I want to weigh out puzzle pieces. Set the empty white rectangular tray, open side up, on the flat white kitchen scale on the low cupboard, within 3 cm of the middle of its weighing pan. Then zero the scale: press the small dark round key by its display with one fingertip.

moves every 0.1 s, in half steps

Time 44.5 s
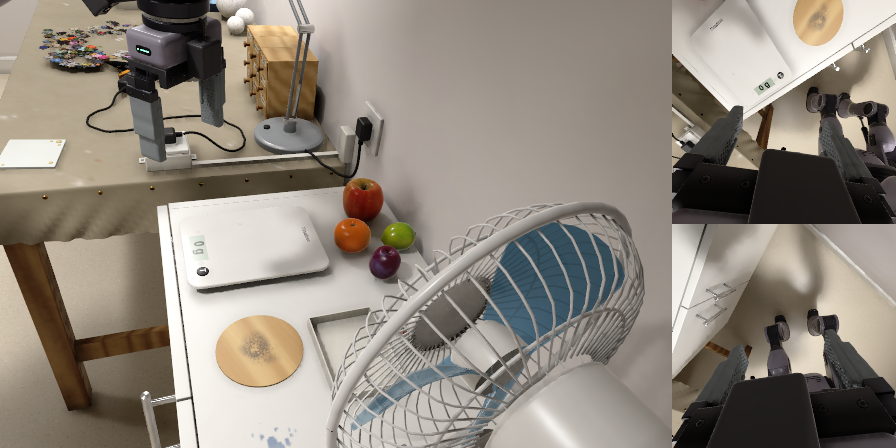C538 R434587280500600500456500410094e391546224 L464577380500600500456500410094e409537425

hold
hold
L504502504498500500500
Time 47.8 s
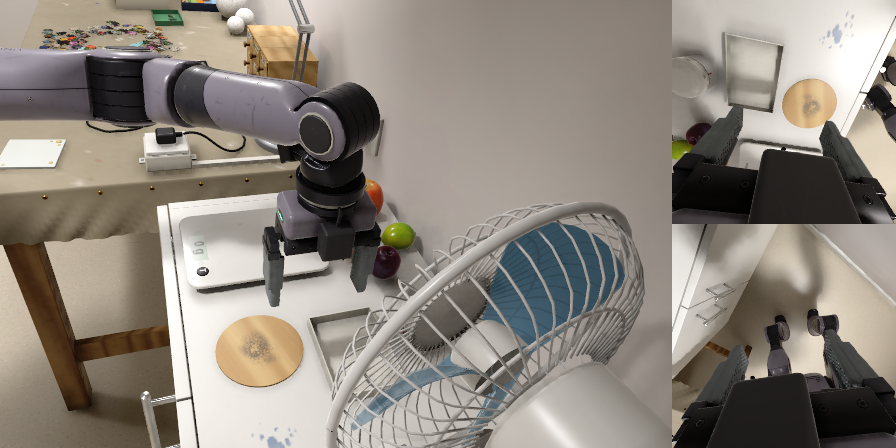C538 R434587280500600500456500410094e391546224 L507607351500600500405500467094e447566389

L502508498
L506514496500500500479
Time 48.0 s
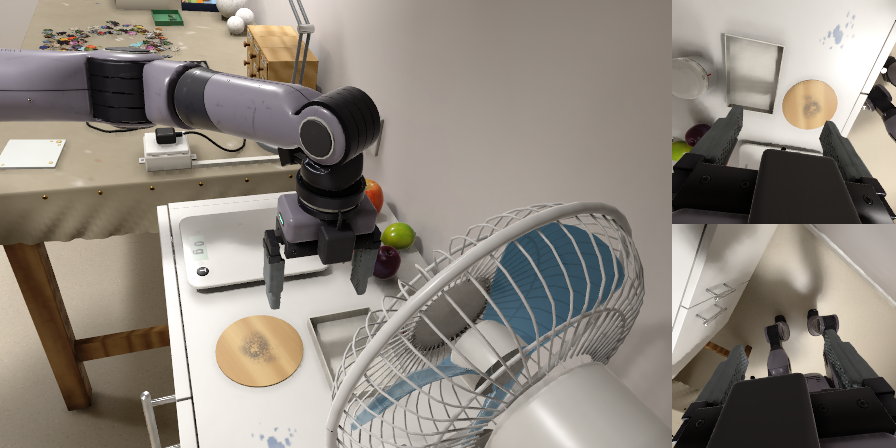C538 R434587280500600500456500410094e391546224 L507607351500600500406500467094e447566388

L510524493
L514532493500500500468
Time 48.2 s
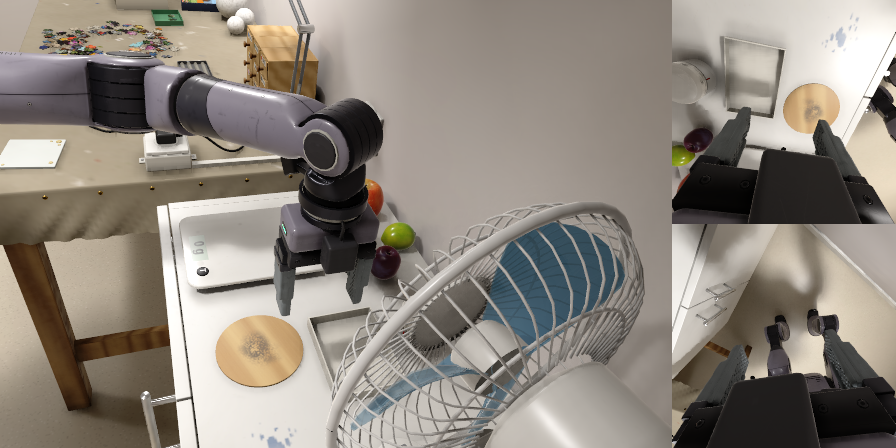C538 R434587280500600500456500410094e391546224 L508611350500600500405500467063e447567387

L514538493
L512544493500500500489
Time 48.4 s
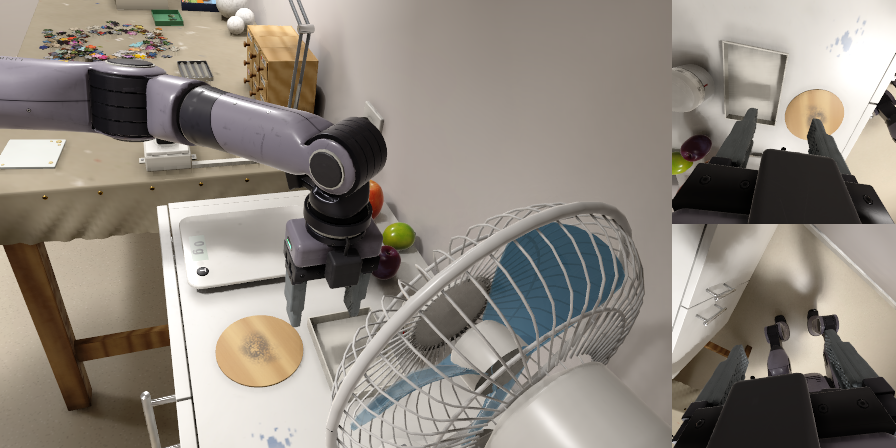C538 R434587280500600500456500410094e391546224 L510615350500600500405500467051e447568385

L510546495
L508546496500500498490
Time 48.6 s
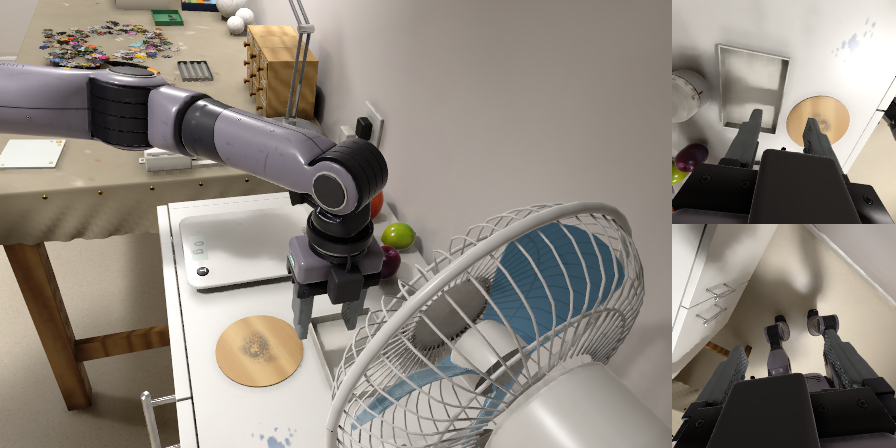C538 R434587280500600500456500410094e391546224 L510619349500600500405500467051e448570384

L504542498
L502536498500500500489
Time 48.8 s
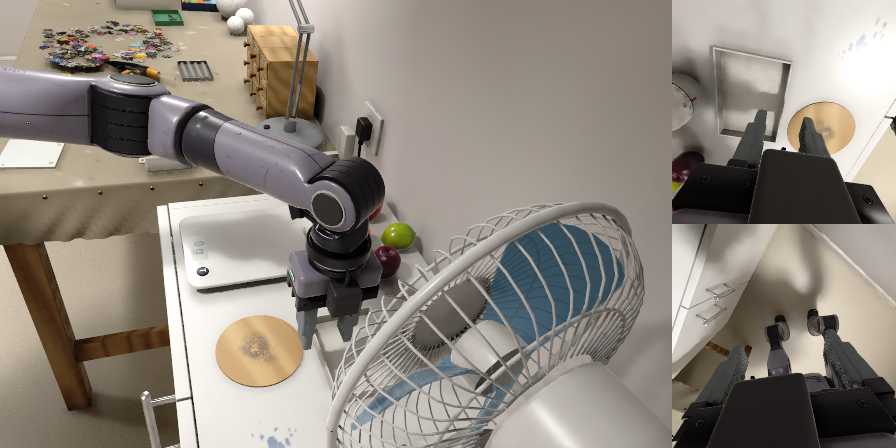C538 R434587280500600500456500410094e391546224 L511625349500600500406500467030e448572383

L502528498
L500518500
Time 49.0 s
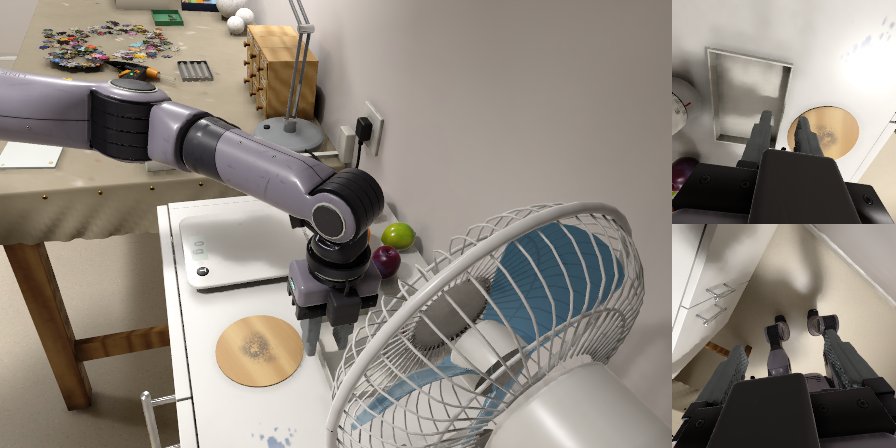C538 R434587280500600500456500410094e391546224 L511628349500600500405500467030e448574383

hold
L500500500
hold
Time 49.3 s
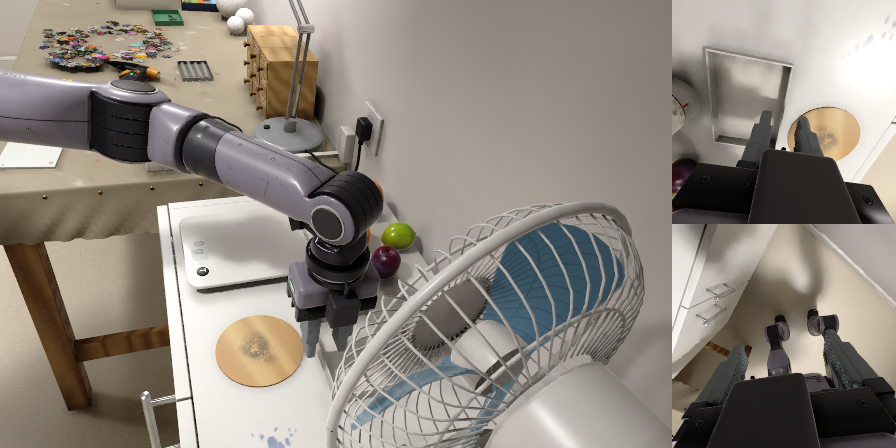C538 R434587280500600500456500410094e391546224 L511628349500600500405500467030e447574383

hold
L502506500500500500497
L502512500500500500495
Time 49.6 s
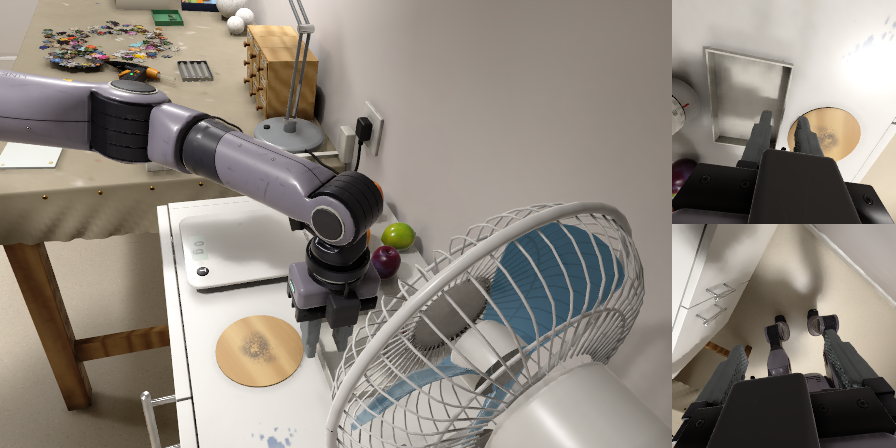C538 R434587280500600500456500410094e391546224 L511628349500600500405500467030e448574383

L500520500
L500524502
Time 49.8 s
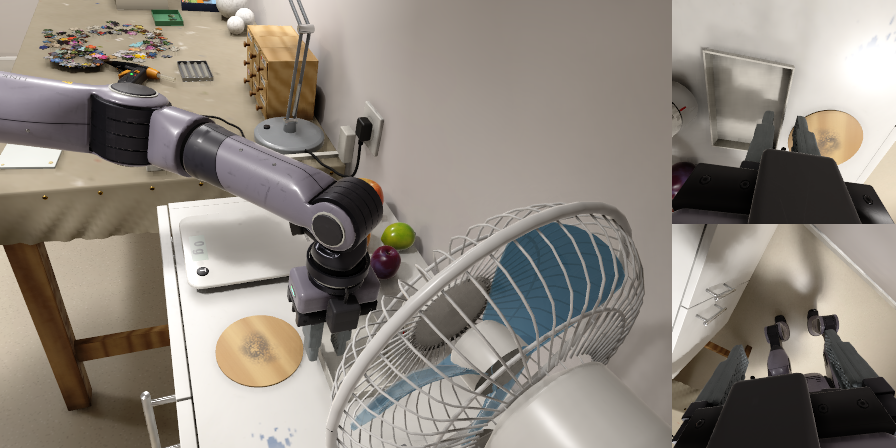C538 R434587280500600500456500410094e391546224 L511631349500600500405500467025e447575382

L500526502500500500497
L500526502500500500495
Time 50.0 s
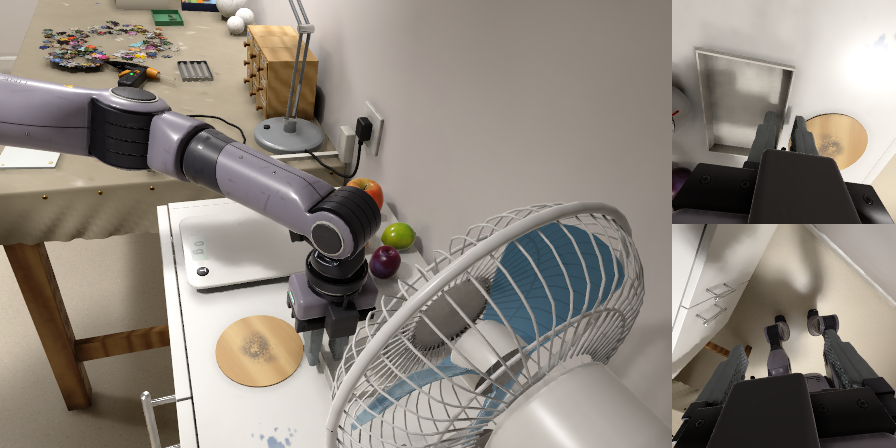C538 R434587280500600500456500410094e391546224 L511634349500600500405500467022e447576382

L498520502
L500514502e498498502
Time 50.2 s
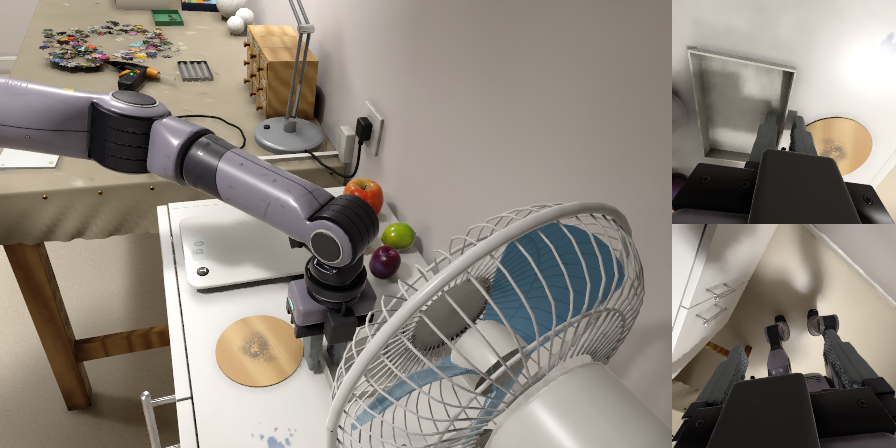C538 R434587280500600500456500410094e391546224 L511636349500600500405500467020e447577382

hold
L500502500
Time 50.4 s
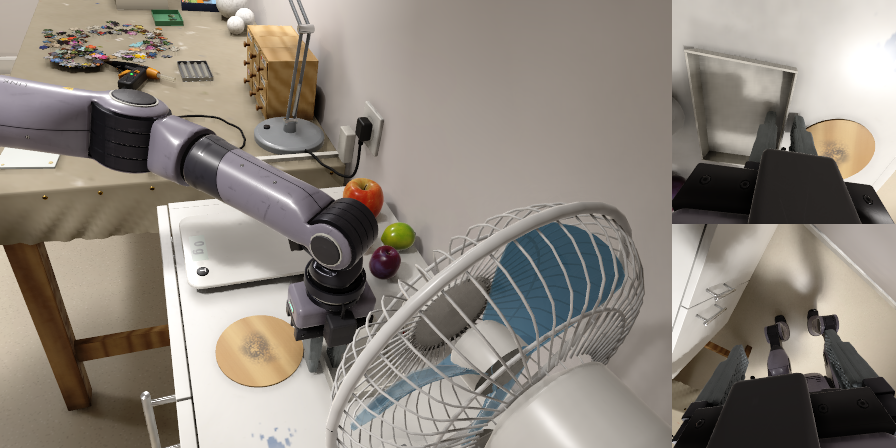C538 R434587280500600500456500410094e391546224 L511637349500600500405500467020e447577382

hold
L500500500500500500480
hold
